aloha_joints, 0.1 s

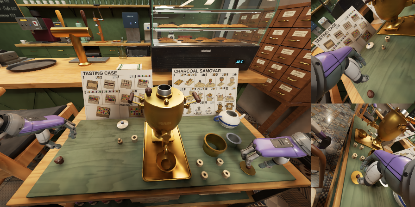R joints 132 111 -113 113 117 -63 -70, 316 -402 69, 0 0 -100, 46 89 0, 28, tips 15 26 124, 23 68 125, 6 68 126, -10 40 66. L joints 119 85 -91 120 86 -50 4, 468 294 134, 0 0 -100, -85 53 0, 33, tips 15 -23 124, 24 -71 125, 6 -71 125, -10 -40 66. Torso joints 345. Base. Head -8 37. Camera 196 -12 479, 79 -11 -60, -14 -99 0
[2.086, 1.492, -1.590, 2.093, 1.502, -0.869, 0.063, 0.34, 0.015, -0.023, 0.124, 0.024, -0.071, 0.125, 0.006, -0.071, 0.125, -0.010, -0.040, 0.066, 2.301, 1.931, -1.964, 1.979, 2.038, -1.094, -1.230, 0.29, 0.015, 0.026, 0.124, 0.023, 0.068, 0.125, 0.006, 0.068, 0.126, -0.010, 0.040, 0.066, 0.345, 0.000, 0.000, 0.000, -0.139, 0.647]

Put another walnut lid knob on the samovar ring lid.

[2.003, 1.573, -1.631, 2.052, 1.499, -0.759, -0.034, 0.35, 0.015, -0.023, 0.124, 0.024, -0.071, 0.125, 0.006, -0.071, 0.125, -0.010, -0.040, 0.066, 2.301, 1.931, -1.964, 1.979, 2.037, -1.094, -1.229, 0.29, 0.015, 0.026, 0.124, 0.023, 0.068, 0.126, 0.006, 0.068, 0.126, -0.010, 0.040, 0.066, 0.345, 0.000, 0.000, 0.000, -0.139, 0.647]
